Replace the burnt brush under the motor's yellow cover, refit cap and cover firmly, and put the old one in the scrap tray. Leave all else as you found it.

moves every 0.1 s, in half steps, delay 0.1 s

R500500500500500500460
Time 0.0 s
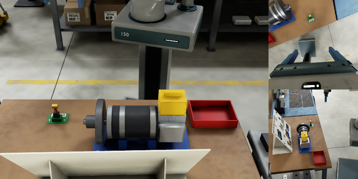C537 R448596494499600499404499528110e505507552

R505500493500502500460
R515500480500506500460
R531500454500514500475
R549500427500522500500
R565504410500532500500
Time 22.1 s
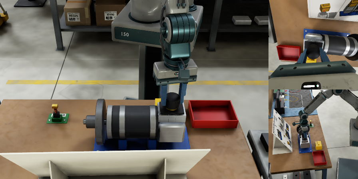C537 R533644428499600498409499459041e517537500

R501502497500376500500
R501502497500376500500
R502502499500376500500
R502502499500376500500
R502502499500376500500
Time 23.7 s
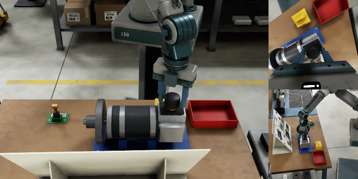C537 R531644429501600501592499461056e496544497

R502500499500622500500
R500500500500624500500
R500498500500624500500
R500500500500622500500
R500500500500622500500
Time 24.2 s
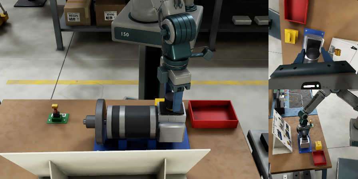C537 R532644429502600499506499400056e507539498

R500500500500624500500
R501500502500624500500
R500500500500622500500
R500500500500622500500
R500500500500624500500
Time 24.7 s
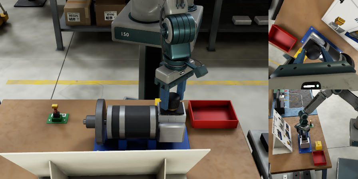C537 R533645428500600498414499449056e517537500

R501498502500624500500
R500498500500622500500
R500500500500622500500
R498502501500622500500
R498500501500624500500
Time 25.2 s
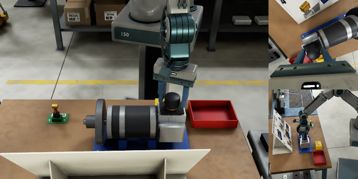C537 R533644427498600499416499554056e528536501

R498498501500624500500
R500498500500622500500
R500500500500622500500
R500500500500622500500e531506500
R500502500500624500500
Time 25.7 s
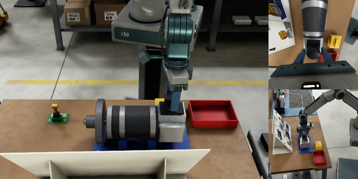C537 R531644427499600501510499599056e537538501

R499500498500624500500
R500500500500614500460
R500500500500574500460
R498502501500530500460
R498500501500504500490
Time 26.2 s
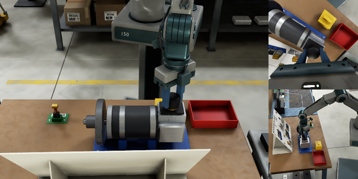C537 R531644427500600502583499556042e544540502

R500500500498490501490
R500500500500450500490
R500500500500406500500
R500500500500382500500
R499500498500378500500
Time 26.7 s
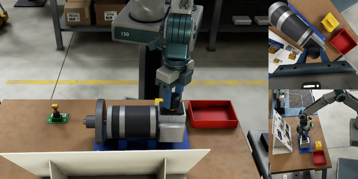C537 R531644427499600502552499586042e539538501

R499500498500376500500
R499500498500376500500
R499500498500376500500
R499500498500378500500
R499500498500376500500
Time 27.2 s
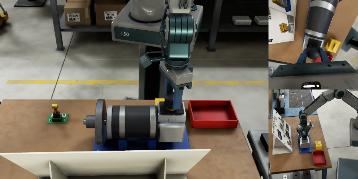C537 R532644427498600500447499585042e529536501

R498500496499376498500
R498500496499376498500
R499500498500378500500
R501500497500378500500
R501500497499376498500
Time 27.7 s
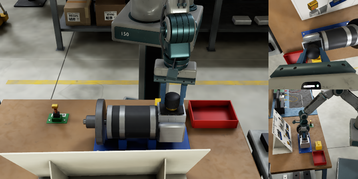C537 R533644428499600499400499491042e519536500

R501500497500376500500
R501500497500376500500
R501502497500376500500
R501502497500378500500
R501502497502378499500
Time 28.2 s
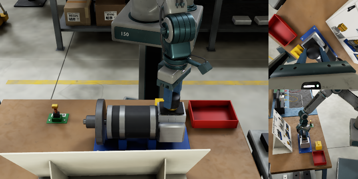C537 R532644429500600498453499412042e511538499

R502502499500376500500
R502502499500376500500
R502502499502376499500
R502502499502376499500
R500502500500384500515
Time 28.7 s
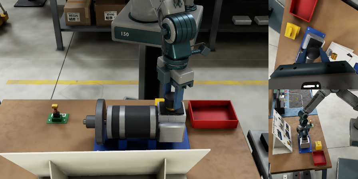C537 R531644429502600500566499425042e499543497

R500502500500426500514
hold
hold
R500498500500508500500
R500500500500548500500
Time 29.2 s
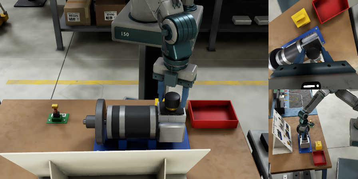C537 R531644428501600501592499460056e496544497

R500500500500594500500
R500500500500618500500
R500500500502624499500
R500500500500624500500
R501500502500622500500
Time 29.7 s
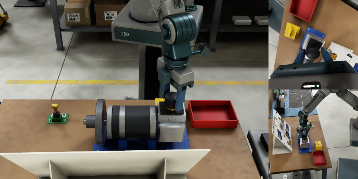C537 R531644429502600500538499408056e503541498

R501498502500622500500
R500498500500624500500
R499500498500624500500
R500500500500622500500
R500500500500622500500
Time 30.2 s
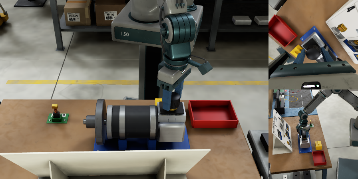C537 R533644428500600498427499432056e515537499

R498500501500624500500
R500500500500624500500
R501498502500622500500
R500498500500622500500
R498500501500622500500
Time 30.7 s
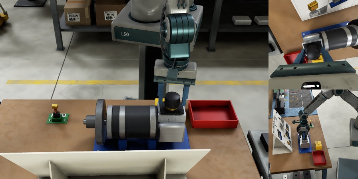C537 R533644427499600499403499524056e524536500

R500500500500624500500
R500500500500624500500e530504503
R500500500500622500500
R498502501500622500500
R501500502500622500500
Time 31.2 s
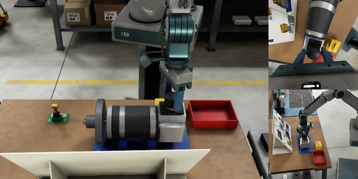C537 R531644426498600501488499599056e534537501

R501500502500624500500
R500500500500624500500
R500500500500614500460
R500500500500574500460
R498500501498530501460
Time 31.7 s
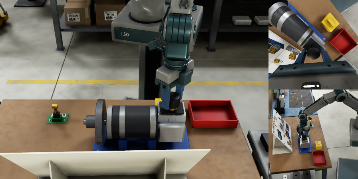C537 R531644427500600502580499560041e543539502

hold
hold
hold
hold
R500500500500450500500
R500500500500402500500
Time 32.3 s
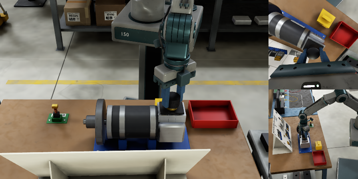C537 R531644427500600502582499557041e543539502

R498500501500378500500
R497500499500376500500
R497500499500376500500
R497500499500376500500
R497500499500378500500
